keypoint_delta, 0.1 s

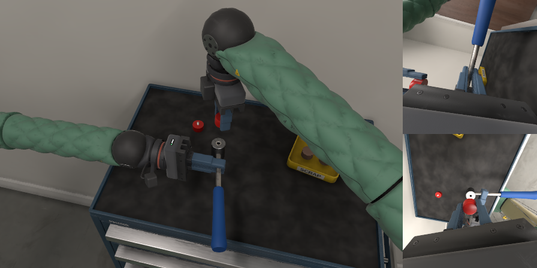R 45 587 527, 0 100 0, 24 0 -97, 29. L 41 692 477, 97 0 -23, 0 100 0, 10. Camera 817, 0 77 64, 100 0 0

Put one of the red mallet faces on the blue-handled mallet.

R499507498507500472493500529 L500500500500488500500508500
